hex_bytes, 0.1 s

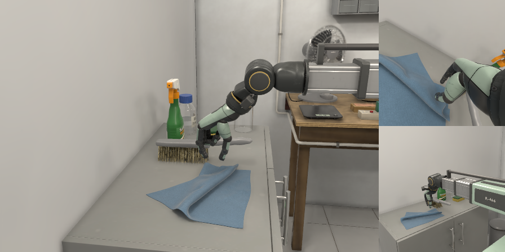R 53 342 842, 1 100 -1, -93 1 38, 16, tips 15 25 124, 16 69 125, 6 43 74, -10 41 66. Camera 412, -1 30 95, 100 3 0

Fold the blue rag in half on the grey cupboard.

8EE87A8087FC7FD8A2D47800800800800800800800800800800800800
